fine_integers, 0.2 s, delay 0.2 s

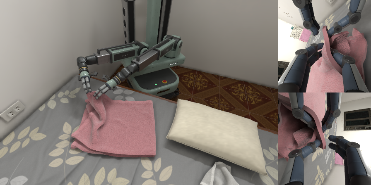R 392 -661 139, 95 -2 -31, 30 -8 95, 20, tips 0 -20 145, 12 18 146, -12 18 147. L 424 -622 117, 32 -91 -25, -52 5 -85, 0, tips 0 10 146, 12 -8 147, -12 -6 148. Camera 1068 -612 775, -63 28 -73, 39 92 1
39165,-66062,13873,15069,13742,10766,2040,0,-1954,14515,1152,1803,14642,-1152,1788,14676,42413,-62155,11663,9676,-22115,18622,0,0,999,14601,1151,-760,14694,-1152,-560,14778

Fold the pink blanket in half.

39522,-66250,13823,15067,13741,10766,2032,0,-1953,14509,1152,1790,14647,-1152,1776,14681,42410,-62155,11666,9680,-22109,18618,0,0,-1957,12785,1152,1650,13427,-1151,1998,13342
